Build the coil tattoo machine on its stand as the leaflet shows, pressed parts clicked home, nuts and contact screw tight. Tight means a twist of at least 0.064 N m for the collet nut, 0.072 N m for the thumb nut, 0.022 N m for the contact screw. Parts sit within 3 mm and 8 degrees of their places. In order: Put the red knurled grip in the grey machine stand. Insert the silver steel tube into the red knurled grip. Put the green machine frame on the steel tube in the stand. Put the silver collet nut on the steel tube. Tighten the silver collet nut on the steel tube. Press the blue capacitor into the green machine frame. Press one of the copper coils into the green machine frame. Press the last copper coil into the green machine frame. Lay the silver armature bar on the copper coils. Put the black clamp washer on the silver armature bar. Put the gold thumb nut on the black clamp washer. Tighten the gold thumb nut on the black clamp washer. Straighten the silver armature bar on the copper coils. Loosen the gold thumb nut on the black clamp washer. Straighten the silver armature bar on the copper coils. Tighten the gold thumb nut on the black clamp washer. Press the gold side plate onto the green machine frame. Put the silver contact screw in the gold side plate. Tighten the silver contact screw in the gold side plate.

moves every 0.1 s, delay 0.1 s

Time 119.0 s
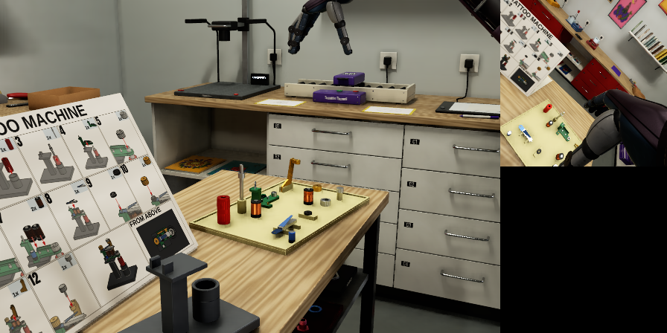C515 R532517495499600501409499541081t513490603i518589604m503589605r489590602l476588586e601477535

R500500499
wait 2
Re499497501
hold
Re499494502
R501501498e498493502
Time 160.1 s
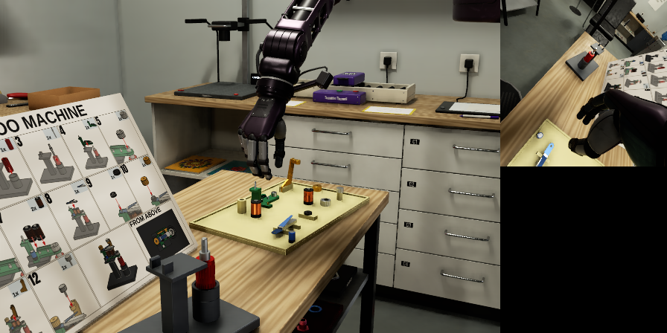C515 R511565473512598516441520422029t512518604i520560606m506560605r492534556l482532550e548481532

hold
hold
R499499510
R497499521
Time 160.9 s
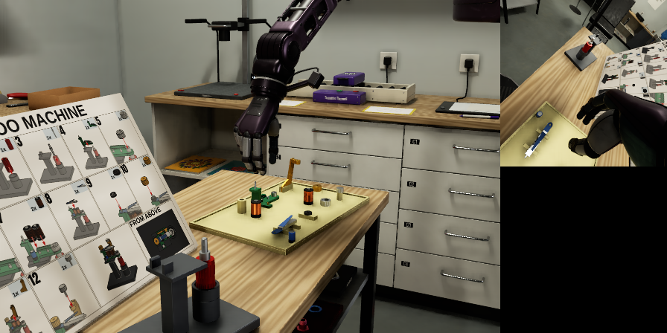C515 R508568490512598516441520421029t512518604i520560606m506560605r492534556l482532550e553478535

R493513546
R493513544
R493514542
R494516537
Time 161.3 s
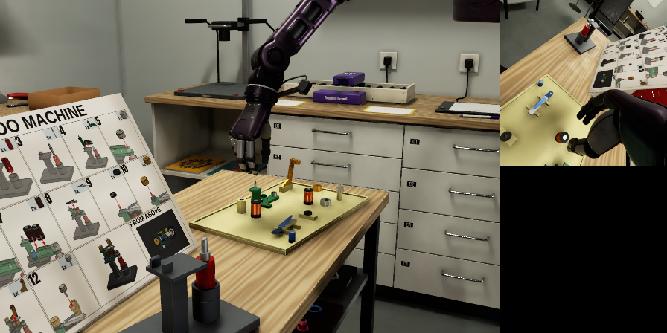C515 R506574508512598516441520422029t512518604i520560606m506560605r492534556l482532550e555478536

R496516528
R498513519
R500507509
hold
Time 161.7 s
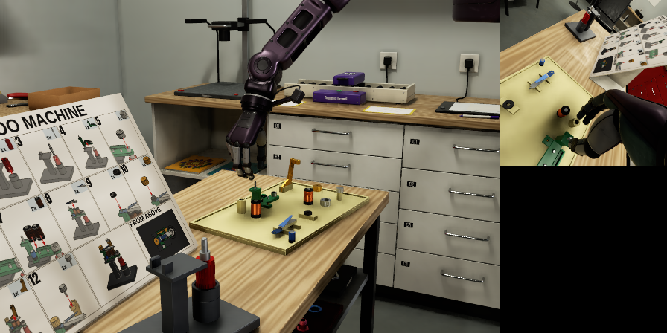C515 R504579518512598516441520421029t512518604i520560606m506560605r492534556l482532550e554482535

hold
hold
R500507501
R500515504500499501500
R499519505
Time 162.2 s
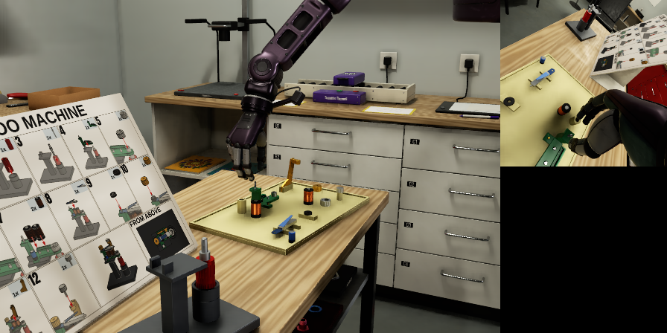C515 R505581518512598516441520421029t512518604i520560606m506560605r492534556l482532550e553484534

R500519506
R501519504
R502519503
R502516501
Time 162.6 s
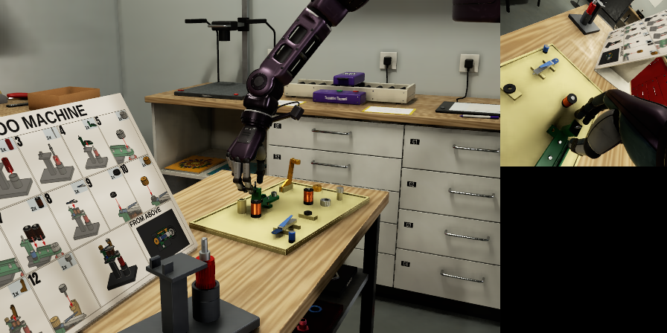C515 R504589521511598516442519421029t512518604i520560606m506560605r492534556l482532550e552490531

R501511500e494508495
R501506499e495504497
Rm500504501
Rm500505501
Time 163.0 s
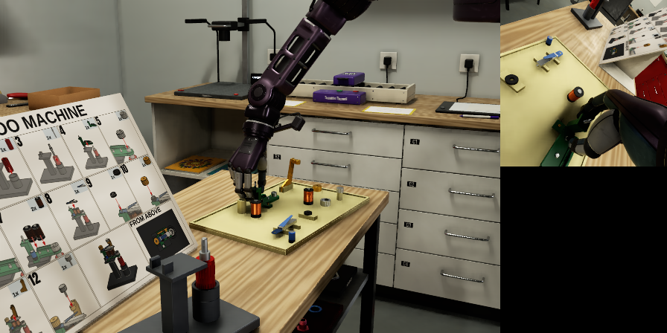C515 R505593522510598516442519421028t512518604i520560606m505557604r492534556l482532550e550492530

R500501497t500506500i500494500m500498501
Rm500497501
Ri500493500m500497501
Rt500505500i500493499m500496500
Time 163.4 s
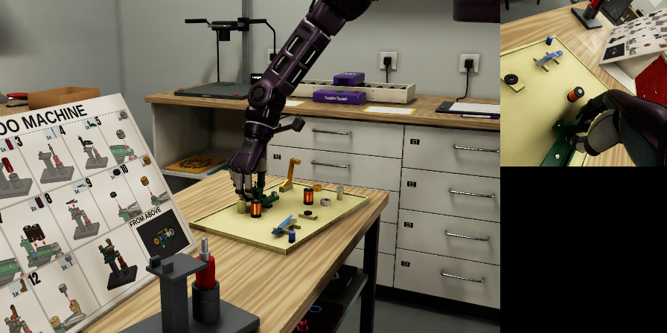C515 R505593521510598516442519421018t512523604i520555606m505553605r492534556l482532550e550492530

Rt500504500i500493500m500495500
Rt500504500i499494500m500495500
Rt500505500i499498500m500495500
Rt500505500i499501499m500495500
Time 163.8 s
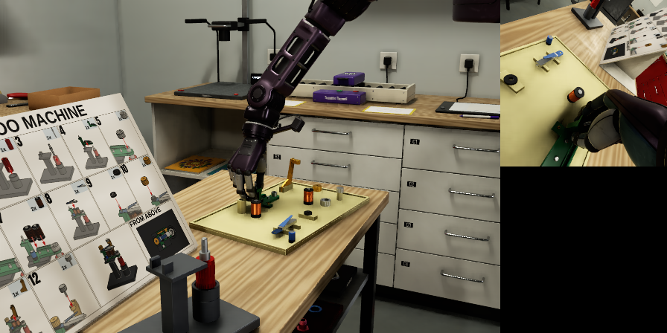C515 R505593521511598516442519421009t513527605i520549606m505548605r492534556l482532550e550492530

Rt500501500i500499500m500499500
R501496499t500505499i500495499m500498499r500500499
R501493499t501509496i499492498m500496497r500500497l500501498
R500490499t501509497i499494498l501500498
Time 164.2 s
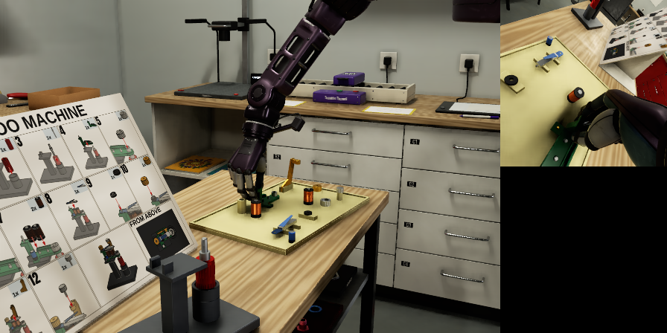C515 R505592521511598516442519421006t513529605i520548606m505547605r492534555l482533549e551491531

R499488498t501510497i499493498m500496498
Ri499493498m500498500r500500498l500500498
R501495498i498492498r500500498l500500498
Rt503509497i498491497r500500498
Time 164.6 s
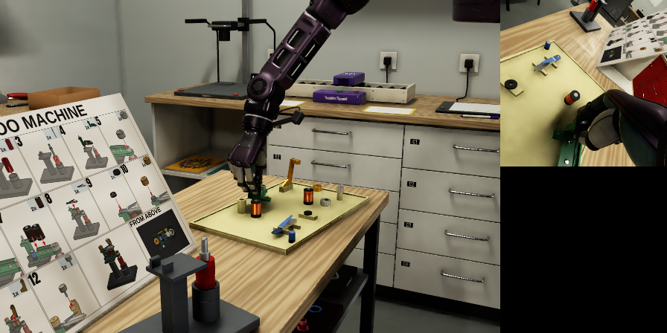C515 R505589521511598516442519421002t511531604i521548606m505544604r492534552l482533547e551489532

Rt503511497r500500498l500500498
R500499499t503511496i498491496m500499499r500500498
R499494497t504511496r500500498l500501498
R498485492501501499500i497491496r500501498
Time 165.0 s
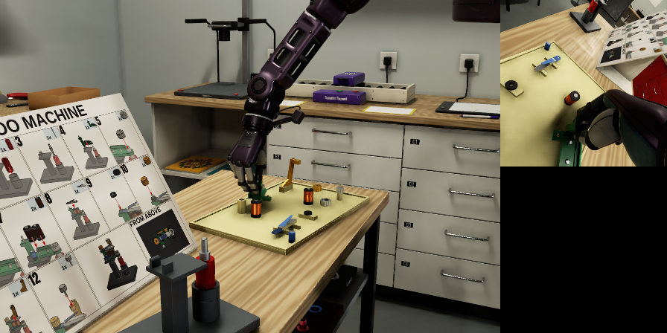C515 R505589521511598516442519421002t511531604i521547606m505544604r492534549l482533545e551488532

R497480489
R497482487500502500500
R497483483500503500500
R497480476500504499500i497490496m500499500r499501499l500501499
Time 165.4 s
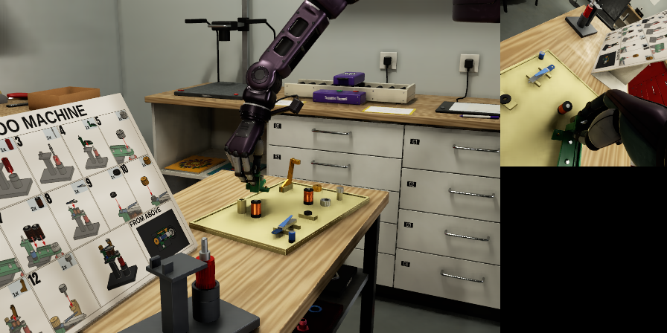C515 R503582516512598516440520423002t512531604i521547606m505544604r492535548l482534544e552483534

R494478465500504499500
R491477454500505499500
R489478448500507499500e482489494
R489480447500507499500
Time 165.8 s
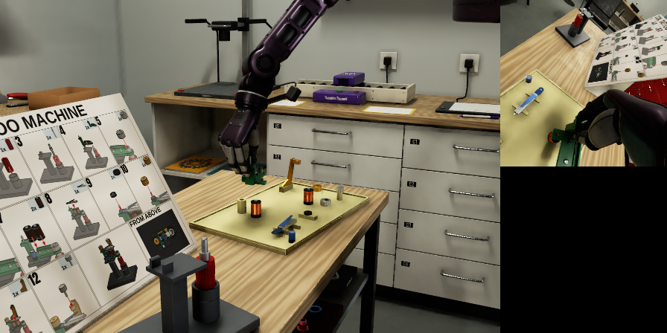C515 R500573499514598515435521427002t512531604i520548606m505543604r491535547l482535543e548478533

R489481448499507499500
R488482446499507499500t505511496i498489496r500501499
R487483445499507499500
R487485446500507499500m500500501
